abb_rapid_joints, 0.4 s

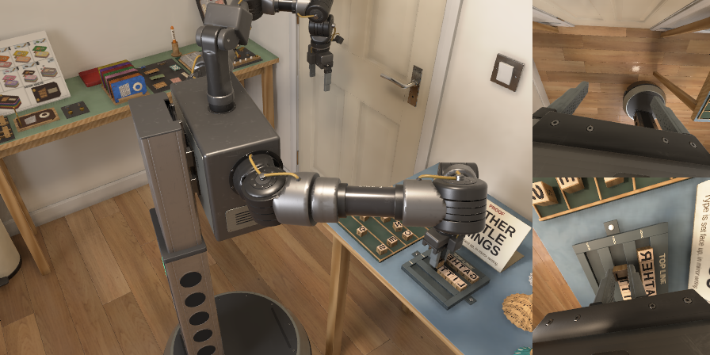R joints 102 39 -123 99 -64 5 -132, 527 -326 42, 0 0 -100, 98 19 0, 23. L joints 124 48 -121 93 -84 22 130, 524 426 225, 0 0 -100, 0 -100 0, 110. Torso joints 679. Base. Camera -189 -1001 1070, 25 73 -63, 93 -36 -4
T_ROB_R: MoveAbsJ [101.8,39.0,-122.6,98.9,-64.0,5.3,-132.4], vmax, fine, tool0;
T_ROB_R: g_MoveTo 22.9;
T_ROB_L: MoveAbsJ [123.9,48.2,-121.4,93.4,-83.8,21.5,130.2], vmax, fine, tool0;
T_ROB_L: g_MoveTo 110.0;
Set_torso [679.2];
Set_base [0.0,0.0,0.0];

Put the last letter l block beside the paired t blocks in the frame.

T_ROB_R: MoveAbsJ [100.0,38.8,-122.9,97.8,-62.8,4.2,-133.1], vmax, fine, tool0;
T_ROB_R: g_MoveTo 0.0;
